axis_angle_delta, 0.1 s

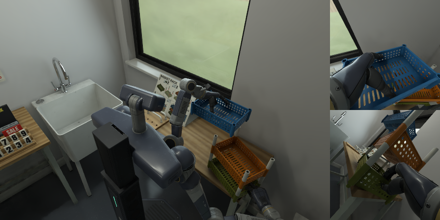R 396 -442 53, 44 62 -65, 27 60 76, 6, tips 15 40 124, 24 59 125, 6 63 125, -10 40 64, -21 39 59. L 455 -153 430, 5 -54 -84, -100 2 -8, 96, tips 13 17 121, 23 -119 118, 5 -124 121, -10 -40 66, -21 -39 59. Base. Camera -365 -600 1138, 54 58 -62, 72 -70 -3

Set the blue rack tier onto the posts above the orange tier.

right position: -0.1 0.0 0.4; rotation: -0.78 0.62 0.00 1.1; gripper: 0.0; thumb: 0.3 2.0 -0.8; index: -0.2 -1.1 -0.4; middle: -0.1 -1.0 -0.4; ring: 0.0 0.0 -0.3; little: 0.1 0.1 -0.3
left position: 0.0 0.0 0.1; gripper: 9.6; thumb: 0.2 1.3 -0.7; index: 0.0 0.1 0.0; middle: 0.0 -1.1 -0.6; ring: 0.0 0.0 0.0; little: 0.0 0.0 0.0
base: 0.0 0.0 0.0
